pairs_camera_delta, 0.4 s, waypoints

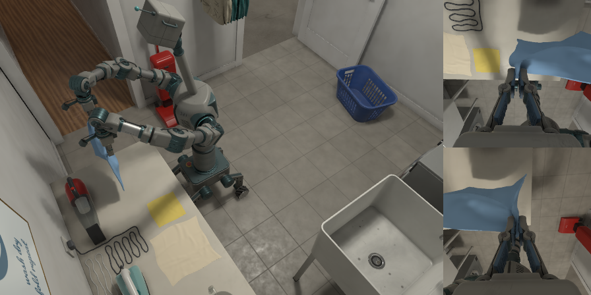R -634 -142 1543, -5 63 77, -54 -67 51, 4. L -504 20 1421, -7 63 77, -54 -67 50, 5. Base. Camera 2310, 0 -60 -80

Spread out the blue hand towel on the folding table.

R: position x=-63 y=+41 z=-10 rotation rx=-7.9 ry=-9.7 rz=+6.9 grip=-4 | L: position x=-58 y=+40 z=-9 rotation rx=-7.9 ry=-9.3 rz=+7.0 grip=+2 | base forward=+0 left=+0 turn_left=+0.0
